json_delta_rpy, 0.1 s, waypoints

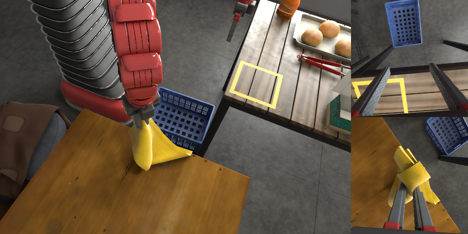R 543 -531 887, -5 4 -100, 65 76 0, 12. L 671 -3 851, 0 0 -100, 0 100 0, 80. Camera 704 -809 1474, -12 49 -86, 92 38 8

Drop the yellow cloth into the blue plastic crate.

{"right": {"position": {"x": 6.8, "y": 29.9, "z": 10.7}, "rotation": {"roll": 0.1, "pitch": 0.3, "yaw": 0.2}, "grip": 0.08}, "left": {"position": {"x": 0.0, "y": -0.1, "z": -0.1}}}
